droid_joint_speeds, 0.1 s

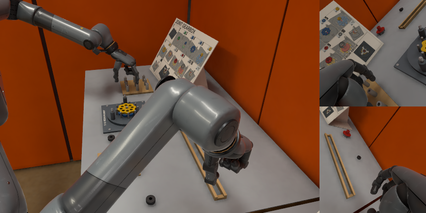R joints 0 38 25 120 54 -93 -12, 479 -441 162, 0 0 -100, 96 28 0, 15, tips 17 24 108, 26 68 109, 6 44 75, -13 40 67. L joints 49 81 -68 112 70 -33 16, 579 252 71, 0 0 -100, -82 57 0, 51, tips 17 0 124, 28 -92 125, 6 -43 75, -13 -40 67. Torso joints 646. Base. Camera 170 -708 559, 44 73 -52, 86 -51 0

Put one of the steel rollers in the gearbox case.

[0.00, 0.00, -0.01, 0.00, 0.00, 0.00, 0.01, 0.84, 0.000, 0.000, 0.000, 0.000, 0.000, 0.000, 0.000, 0.000, 0.000, 0.000, 0.000, 0.000, -0.04, -0.05, -0.02, -0.13, 0.08, 0.07, -0.15, 0.47, 0.000, 0.000, 0.000, 0.000, 0.000, 0.000, 0.000, 0.000, 0.000, 0.000, 0.000, 0.000, 0.000, 0.000, 0.000, 0.00]
